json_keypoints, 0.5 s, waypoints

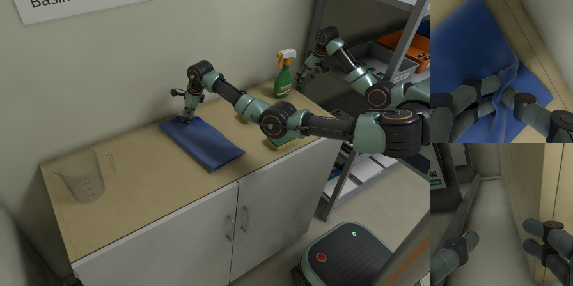R 659 -98 886, 20 5 -98, 3 100 5, 43, tips 0 -31 145, 12 29 146, -12 29 146. L 715 501 886, 27 15 -95, 81 -57 14, 2, tips 0 9 145, 12 -9 147, -12 -11 146. Camera -167 934 1674, 61 -39 -69, -54 -84 1
{"right": {"points": [635.8, -103.8, 1003.6, 658.5, -129.9, 884.3, 660.4, -66.5, 887.8], "thumb": [0.0, -31.3, 145.4], "index": [11.5, 29.3, 146.5], "middle": [-11.5, 29.3, 146.5]}, "left": {"points": [682.2, 482.9, 1000.5, 723.5, 495.2, 888.0, 705.7, 507.6, 885.0], "thumb": [0.0, 8.7, 144.8], "index": [11.5, -9.4, 146.7], "middle": [-11.5, -11.3, 145.7]}}

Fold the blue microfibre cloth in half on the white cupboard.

{"right": {"points": [635.6, -103.7, 1003.8, 658.2, -130.0, 884.5, 660.2, -66.1, 888.0], "thumb": [0.0, -31.6, 145.5], "index": [11.5, 29.7, 146.5], "middle": [-11.5, 29.7, 146.5]}, "left": {"points": [689.2, 479.2, 1001.3, 748.1, 479.3, 891.8, 695.1, 516.1, 882.7], "thumb": [0.0, 32.0, 144.8], "index": [11.5, -30.5, 146.1], "middle": [-11.5, -30.1, 146.2]}}
